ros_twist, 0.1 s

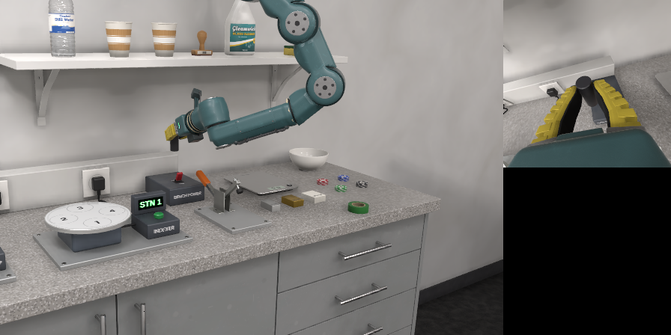R 204 -202 214, 52 -74 -43, -82 -58 1, 20. Base. Camera 4 1396 545, -1 -97 -25, -100 1 3

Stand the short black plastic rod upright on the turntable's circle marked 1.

twist: {linear: {x: 0.000, y: 0.000, z: 0.000}, angular: {x: 0.00, y: 0.00, z: 0.00}}
gripper: {position: 0.006}
cmd_vel: {linear: {x: 0.073, y: 0.045}, angular: {z: 0.22}}
